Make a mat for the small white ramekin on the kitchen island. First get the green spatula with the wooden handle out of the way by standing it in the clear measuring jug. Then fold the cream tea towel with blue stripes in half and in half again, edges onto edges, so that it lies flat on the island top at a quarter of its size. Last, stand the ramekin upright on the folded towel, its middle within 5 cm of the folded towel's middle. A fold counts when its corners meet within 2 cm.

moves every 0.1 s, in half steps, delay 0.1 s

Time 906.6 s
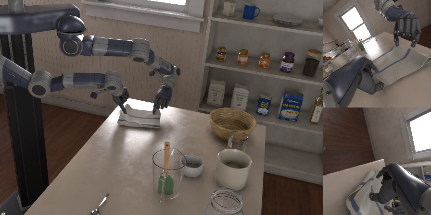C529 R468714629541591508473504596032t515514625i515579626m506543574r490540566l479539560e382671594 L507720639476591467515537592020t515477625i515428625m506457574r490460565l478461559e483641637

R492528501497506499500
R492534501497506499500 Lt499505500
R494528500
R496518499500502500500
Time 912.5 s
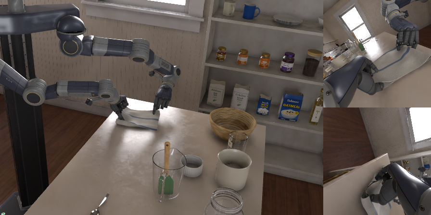C529 R467722626543590502488504599036t512507624i519571626m507544568r490541560l479541554e377681594 L507720639476591467515537592021t515478624i515428625m506457574r490460565l478461559e483641637

Ri508517500
Ri506518499
Ri501518498
Ri496518498
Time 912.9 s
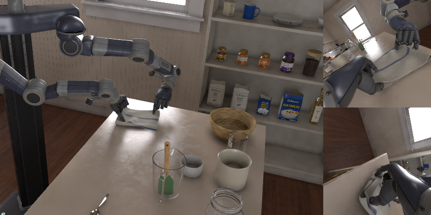C529 R467721625543590502488503599045t511504624i525583626m507544568r490541560l479541554e377680594 L507720639476591467515537592021t515479625i515428625m506457574r490460565l478461559e483641637

Ri492517496
Ri491513496 Lt499505500
Ri498500499 L498502501
Ri504490502
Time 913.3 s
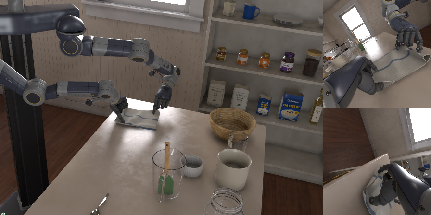C529 R467723626542591502488503599055t511504624i516603623m507544568r490541560l479541554e377681594 L507720639476591467515537592021t515478624i515428625m506457574r490460565l478461559e483641637

Ri505488503 Lt499505501
Ri504491502
Ri505487502
Ri505484502
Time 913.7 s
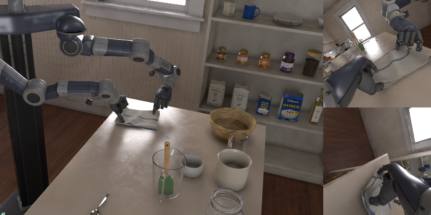C529 R467722626542591502488503599051t511504624i519595625m507544568r490541560l479541554e376681594 L507720639476591467515537592021t515479624i515428625m506457574r490460565l478461559e483641637

Ri506484501
Ri504485500
Ri502491500
Ri499500500
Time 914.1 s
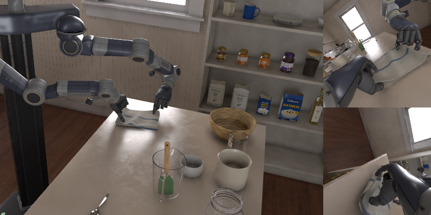C529 R467722626543590503488502599045t511504624i524583626m507544568r490541560l479541554e377680594 L507720639476591467515537592021t515478625i515428625m506457574r490460565l478461559e483641637

Ri496509499
Ri493516498
Ri492518497
Ri495517496 Lt499504500
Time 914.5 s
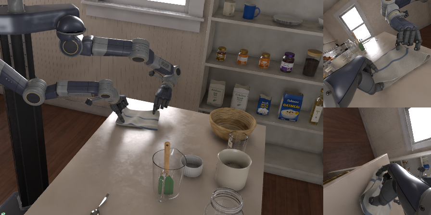C529 R467722626542591503488503599048t511504624i519589625m507544568r490541560l479541554e377681594 L507720639476591467515537592022t515479625i515428625m506457574r490460565l478461559e483641637

Ri502503500
Ri506493502
Ri506489503
Ri504490502
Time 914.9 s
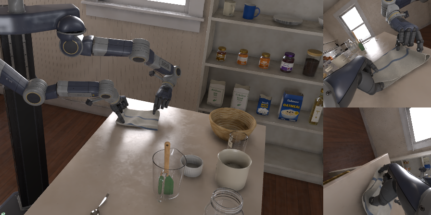C529 R467723626542591502488504599054t511504624i517601624m507544568r490541560l479541554e376681594 L507720639476591467515537592021t515478624i515428625m506457574r490460565l478461559e483641637

hold
Lt499504500
hold
Lt499503500
L499500503
L498496505504500499500
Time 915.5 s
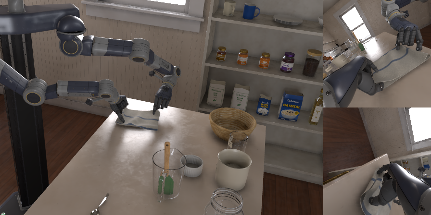C529 R467722626542591503488503599051t511504624i520595625m507544568r490541560l479541554e377681594 L507720639476591467515537592021t515479624i515428625m506457574r490460565l478461559e483641637

L502488506509500497500t499503501
L508480506515502495500t499502501
L513476508523506494500t500498500
L518478509528506495500
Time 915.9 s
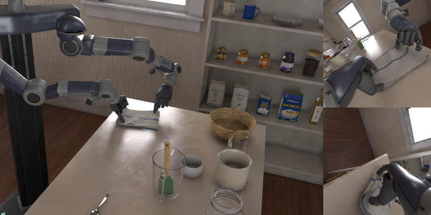C529 R467722626542591503488503599051t511504624i520595625m507544568r490541560l479541554e377681594 L508718640477594473516531594024t514482625i515428625m506457574r490460566l478461559e484638634

L517482507525504493500
L511486507519504493500t501498500e498480482
L506492504509502497500
L501496502504500499500
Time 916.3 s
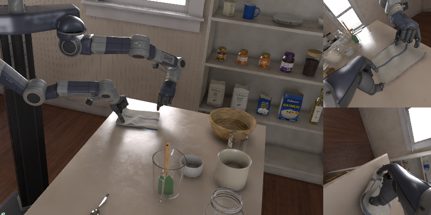C529 R467722626542591503488503599051t511504624i520595625m507544568r490541560l479541554e377681594 L512714643481598492520512597022t515479624i515428625m506457574r490460566l478461559e483632627

hold
hold
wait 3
L496500499
hold
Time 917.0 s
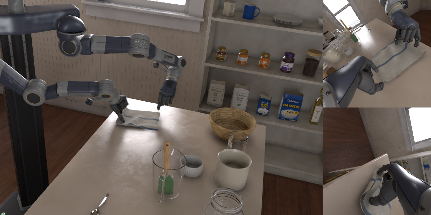C529 R467722626542591503488503599051t511504624i520594625m507544568r490541560l479541554e377681594 L513714643481598494520510597021t515478624i515428625m506457574r490460566l478461559e483632627

hold
hold
R495496498 L497490497t500509500i500491500
R495482498 L496478493t500518500i500483500
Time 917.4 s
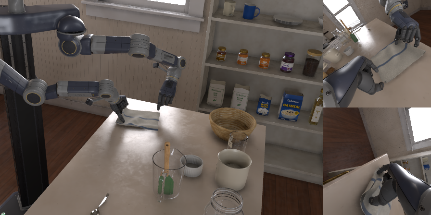C529 R467722626542591503488503599051t511504624i520594625m507544568r490541560l479541554e377681594 L513714643481598494520510597021t515478624i515428625m506457574r490460566l478461559e483632626

R497460499 L494460487t500524500i500476500
R496442499 L493448479t500525499i500479500
R484440491500506500500 L497446461500494500500t500518498i500484498
R480454486501510502500 L500460456502492499500e490468470
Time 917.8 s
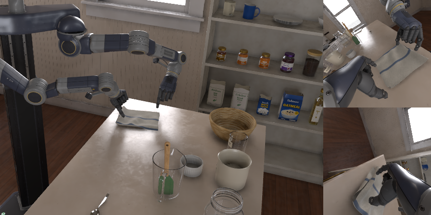C529 R466713625542591502488504599049t511504624i521591625m507544568r490541560l479541554e377680594 L512705639481598494520510598064t515507624i515400625m506456574r490460566l478461559e482626622

R487478492 L500482477e494482489
L499496496500498500500
L499500503
hold
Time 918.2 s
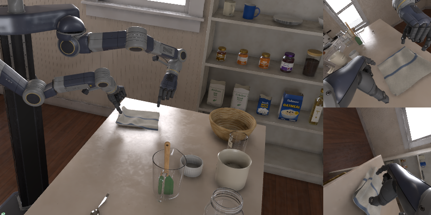C529 R464709623541591500492503600049t511504624i521591625m507544568r490541560l479541554e376681594 L513702634482598494516509598072t515513623i515395624m506456574r490460566l478461559e480621618

hold
hold
hold
hold
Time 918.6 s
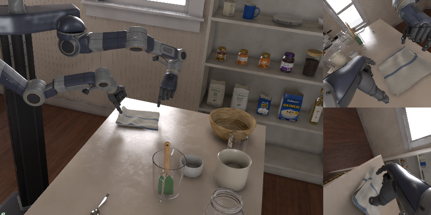C529 R465709624541591500492503600049t511504624i521591625m507544568r490541560l479541554e376681594 L513702634482598494516509598072t515513623i515395624m506456574r490460566l478461559e480621618

hold
hold
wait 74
R490496495500504500500 L500496487500496500500
R480492486503510501500 L504496469501492497500
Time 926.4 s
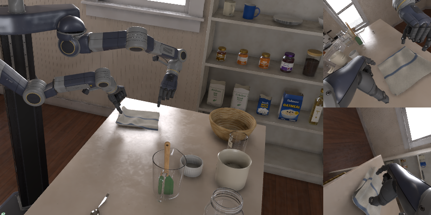C529 R464709623541591500493503600049t511504624i521591625m507544568r490541560l479541554e376681594 L513702634482598494516509598072t515513623i515395624m506456574r490460566l478461559e480621618

R467490473505518502500 L510494444503486497500
R457486462506524504500 L517490420503480497500e480498441
R451484456506528504500 L519490407504476494500e473492435
R450482452506530504500 L521492402504474494500e469484441
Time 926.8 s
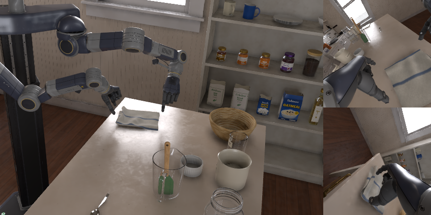C529 R457706616539592497508499600049t511504624i521591625m507544568r490541560l479541554e371688593 L517700619485599494504507600072t515513623i515395624m506456574r490460566l478461559e477620609

R448484454506530504500 L521490402502474495500e467484446
R449484456506530506500 L522490404502474495500e465486448
R448484454506530506500 L522490404504474494500
R450482454506530504500 L522490404504474494500e458506440
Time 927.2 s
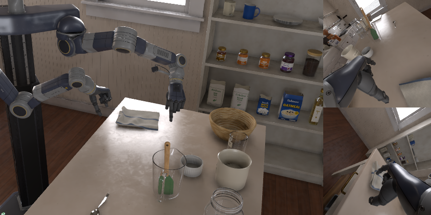C529 R446703605535594494531495595049t511504624i521591625m507544568r490541560l479541554e362696592 L523699597489599494484504599072t515513623i515395624m506456574r490460566l478461559e470616596

R450482454506530504500 L521492402504474494500
R450482454506530506500 L521492400504474494500
R448484454506530506500 L521490402502474495500
R448484454506530504500 L524490403502474495500e465506466
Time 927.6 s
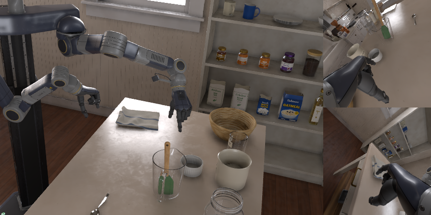C529 R435699594529595491553492585049t511504624i521591625m507544568r490541560l479541554e355701590 L529697575493600496464501593072t515513623i515395624m506456574r490460566l478461559e460617583

R450484454506530504500 L522490404504474494500e468510469
R450484454506530506500 L521490402504474494500e471520470
R451484456506528506500 L521492406504476494500e474526475
R456484458506526504500 L519492415502478495500e483528482
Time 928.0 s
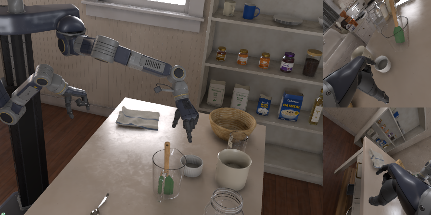C529 R424695583523597490571490570049t511504624i521591625m507544568r490541560l479541554e350704589 L535695553497600499446500584072t515513623i515395624m506456574r490460566l478461559e453620576

R466488469503520503500 L512494437501482496500e492522488
R480492484503512501500 L507494464501488496500e495518491
R490496495501506502500 L501496485e499512496
hold
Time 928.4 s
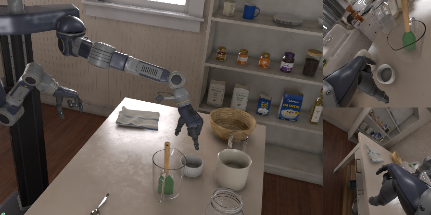C529 R418693577520597490580490559049t511504624i521591625m507544568r490541560l479541554e348705588 L538695541500600500437500578072t515513623i515395624m506456574r490460566l478461559e450624573

hold
hold
hold
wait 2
L497496503
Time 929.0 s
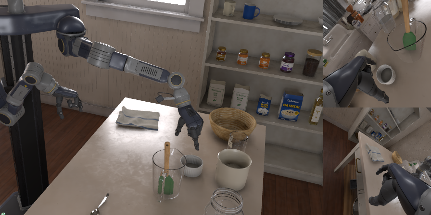C529 R418693577519598489580490559049t511504624i521591625m507544568r490541560l479541554e349705588 L539695540500600500437500578072t515513623i515395624m506456574r490460566l478461559e450625572

hold
hold
R496500499
hold
hold
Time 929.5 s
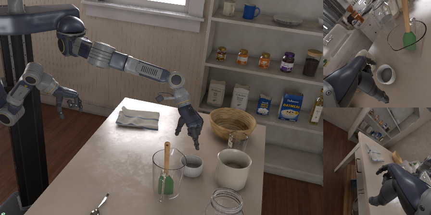C529 R418693577520597489580490559049t511504624i521591625m507544568r490541560l479541554e349705588 L539695541500600500437500578072t515513623i515395624m506456574r490460566l478461559e450625572

Li501499500m500500501
Lt500505498i502492497m499497510r500501504l501500501
Lt500513493i503484491m498479531r499493526l501501512
Lt499519488i504483489m498439538r496459547l497483539
Lt500517487i504484488m499426523r496421536l492442540
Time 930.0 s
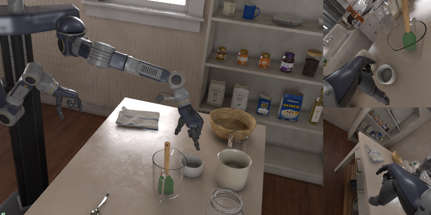C529 R418694577520597489580490559049t511504624i521591625m507544568r490541560l479541554e349705588 L539695541500600500437500578084t515519620i517387621m505452589r491460575l479462563e450625572

Lt499511490i503489490m500437500r498425512l488419511
Li502494494r502452491l492437487
Lr502481491l498470480
Lt501500499i500500499r501492495l502490490
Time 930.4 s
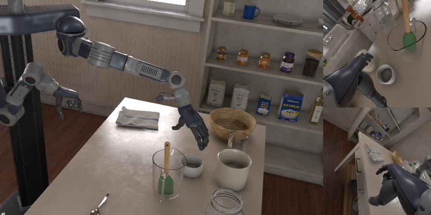C529 R418694577519597489580490559049t511504624i521591625m507544568r490541560l479541554e349705588 L539695541500600500437500578096t514536607i521370608m504373610r486378609l468385594e450625572

L498498501t501494506i500511509m500508507r501507507l504508508
L499500498t501488510i500513511m500512510r500511509l503508508
L502506495i500514510m500512509r500512509l502510510
L504512492t500491505i500512507m500512508r500513508l501507506
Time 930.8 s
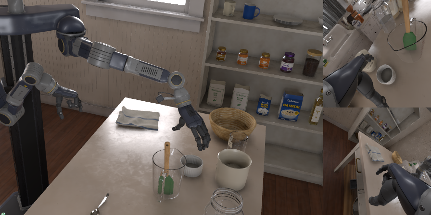C529 R418694577520597489580490559049t511504624i521591625m507544568r490541560l479541554e349705588 L539695540500600500437500578096t515531612i521378615m504377615r488378612l471384593e450625573

L505516490t500494503m500511506r500510506
L507518489t500496502i500506503m500505503r500504503l500504503
L508520491t500496502i500503502m500503502r500502502l500503502
L507522489t500495503r500501501
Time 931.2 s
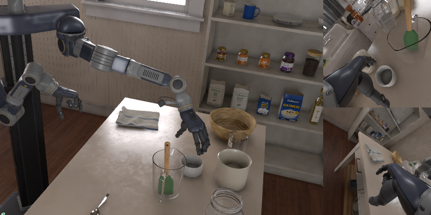C529 R418694577520597489580490559049t511504624i521591625m507544568r490541560l479541554e349705588 L541699538500600500437500578096t515521618i521391622m504390623r488390620l472391599e453629574

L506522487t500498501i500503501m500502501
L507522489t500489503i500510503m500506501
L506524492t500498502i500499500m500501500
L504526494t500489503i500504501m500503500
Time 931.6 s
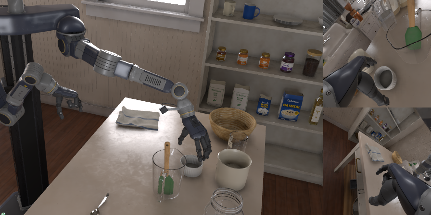C529 R418693577520597489580490559049t511504624i521591625m507544568r490541560l479541554e349705588 L543704535500600500437500578096t515514621i521396624m504393624r488391621l472393601e456634576

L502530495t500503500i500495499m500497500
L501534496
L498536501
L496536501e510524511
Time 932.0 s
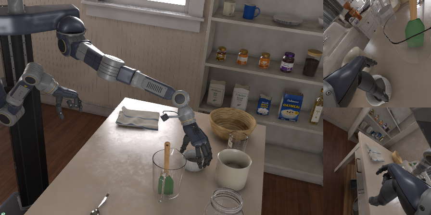C529 R418694577520597489580490559049t511504624i521591625m507544568r490541560l479541554e349705588 L545711534500600500437500578096t515512623i521396625m504392625r488391621l472393601e459640578

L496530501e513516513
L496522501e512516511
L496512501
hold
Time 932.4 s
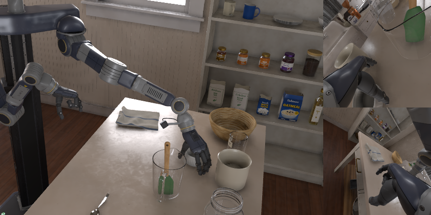C529 R418693577520597489580490559049t511504624i521591625m507544568r490541560l479541554e348705588 L545719534500600500437500578096t515515622i521394624m504392625r488391621l472393601e461644580

hold
hold
L497486503t500505498i500494497m500496498r500497498l500497498
L495472504i500494497
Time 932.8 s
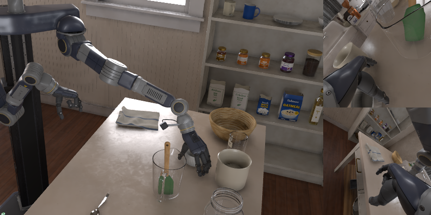C529 R418694577519597489580490559049t511504624i521591625m507544568r490541560l479541554e348705588 L545719534500600500437500578096t515515622i521394624m504391625r488391621l472393601e461645580

L495450504t500503498i500494497
L495436510t500500499i500496498
L506448536
L516470558
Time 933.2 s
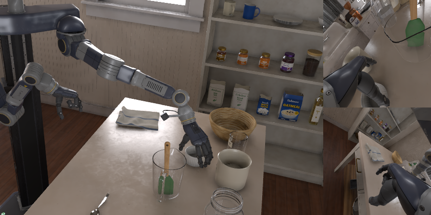C529 R418694577519597489580490559049t511504624i521591625m507544568r490541560l479541554e348705588 L545709535500600500437501578096t515518620i521392623m504388623r488388619l472391599e458639578

R499498503 L521494567
L516512560e522498520
L509530537e519510517
L501536515e513520513
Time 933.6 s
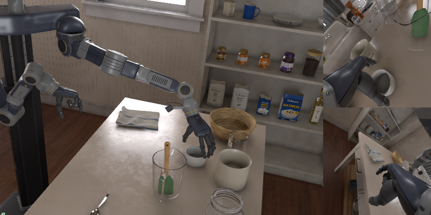C529 R418694577519598489580491559049t511504624i521591625m507544568r490541560l479541554e349705588 L549709549500600500437500578096t515518620i521392623m504388623r488388619l472391599e461635580

L497538503
L496538501
L496528501
L496516501
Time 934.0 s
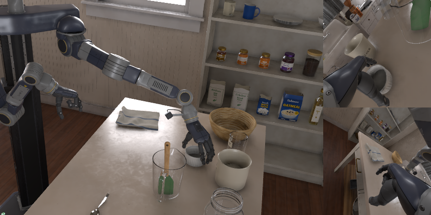C529 R418693577520597489580490559049t511504624i521591625m507544568r490541560l479541554e349705588 L549718550500600500437500578096t515518620i521392623m504388623r488388619l472391599e463640582

hold
L496500501
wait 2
Lt500496502i500505502m500506502r500504502l500507504
Lt500489505i500513502m500513503r500512503l500513507
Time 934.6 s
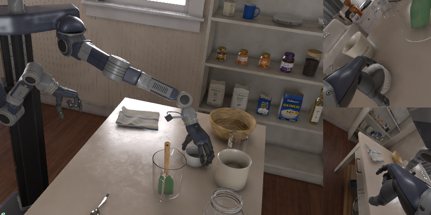C529 R418693577520597489580490559049t511504624i521591625m507544568r490541560l479541554e349705588 L549720549500600500437500578096t515518620i521392623m504388623r488388619l472390599e463642583

Lt500489504i500512501m500513502r500512502l500510506
Lt500490502i500501500m500510501r500510501l500504503
Lt500497501i500500501m500501500r500507500l500503502
Lt500483503i500512502m500503501
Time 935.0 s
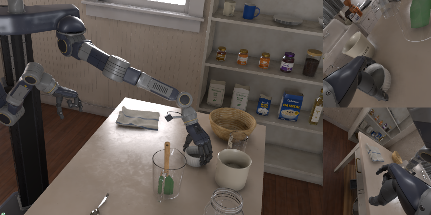C529 R418693577519597489580490559049t511504624i521591625m507544568r490541560l479541554e349705588 L549720549500600500437500578090t515507624i521403625m504402625r488401621l472401605e463642583

Lt501466502i500525501m500508500
Lt502458500i499526500m500510500
Lt502456499i499528498m500515498r500502500l500502501
Li499529498m500516499r500507500l500505502
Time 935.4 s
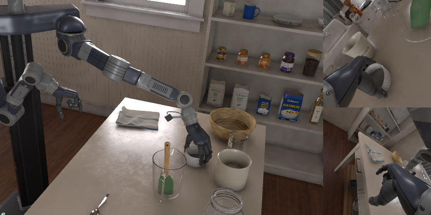C529 R418693577520597489580490559049t511504624i521591625m507544568r490541560l479541554e349705588 L549720549500600500437500578080t515500625i521406626m504403626r488405621l472404607e463642583

Lr500508501
Lm500517499r500508501
hold
L496496501
L496490501
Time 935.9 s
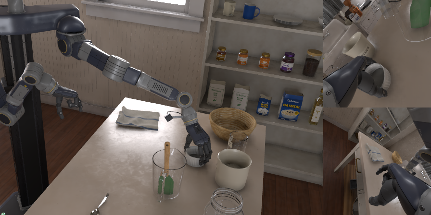C529 R418693577520597489580490559049t511504624i521591625m507544568r490541560l479541554e349705588 L549720549500600500437500578079t515500626i522407625m504404625r487407622l472409609e463642583

L496478501
L496460501
L495446504
L484442520
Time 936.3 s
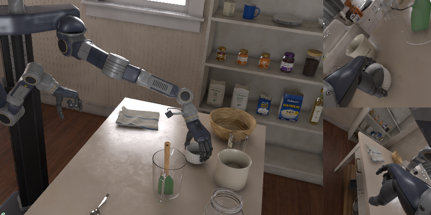C529 R418693577519598489580491559049t511504624i521591625m507544568r490541560l479541554e349705588 L549714550500600500437500578079t516500626i522407625m504404625r487407622l472409609e463639582

L469448538t500460499m501516499r502506500e478448480
L454466556e475444481
L444484570e471448484
L440492578e475460488
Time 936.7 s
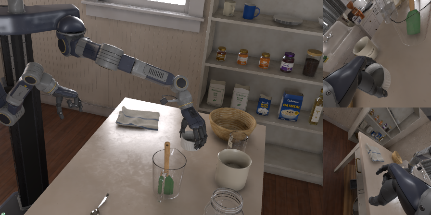C529 R418693577519598489580490559049t511504624i521591625m507544568r490541560l479541554e349705588 L542706559500600500437501578080t515500626i522407625m504404625r488407622l472409609e457628577

L441494580e481466494
L441494580e487470498
L440494578e490472501
L442496577e495476504
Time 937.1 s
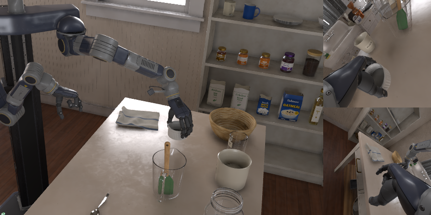C529 R418693577519598489580491559049t511504624i521591625m507544568r490541560l479541554e349705588 L529705576501600499437501578080t515500626i522407625m504404625r488406622l472409609e452619575

L442496577e498480505
L442494577e503482509
L441496580e505486509
L441496580t500461499i498529498e511490513
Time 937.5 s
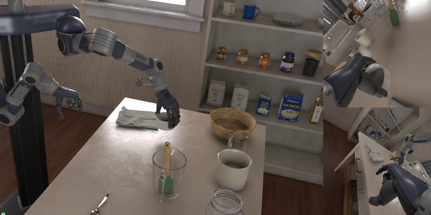C529 R418693577519598489580490559049t511504624i521591625m507544568r490541560l479541554e349705588 L516704593501600499437501578080t515500626i522407625m504404625r488406622l472409609e451613576

L442494577e517490518
L442494577e521494518
L440496578e527500523
L440498578e531502528
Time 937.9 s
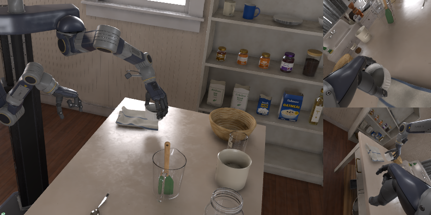C529 R418693577520597489580490559049t511504624i521591625m507544568r490541560l479541554e349704588 L503704610501600500437501578080t515500626i522407625m504404625r488407622l472409609e454611580

L443498575e534506531
L450508564e538518529
L460524550e537526527
L478534529e531530521
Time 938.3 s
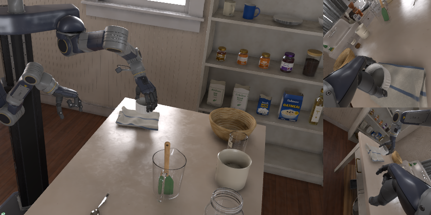C529 R418693577520597489580490559049t511504624i521591625m507544568r490541560l479541554e349705588 L491705625501600500437501578080t515500626i522407625m504404625r488407622l472409609e462613587

L491538511e520528510
L496528501
L496516499
hold
